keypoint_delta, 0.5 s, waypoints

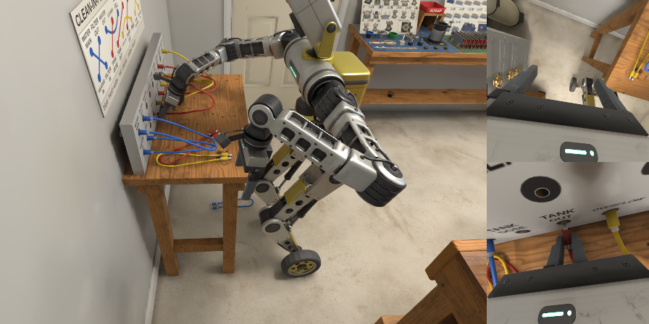R -304 742 1064, -53 85 -3, -7 0 100, 16. L 24 578 550, -19 98 -3, -15 0 99, 110. Base. Camera 1590, 3 69 73, 100 -4 0

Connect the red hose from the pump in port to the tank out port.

R483498499499499515501499484 L500500500 B500500500
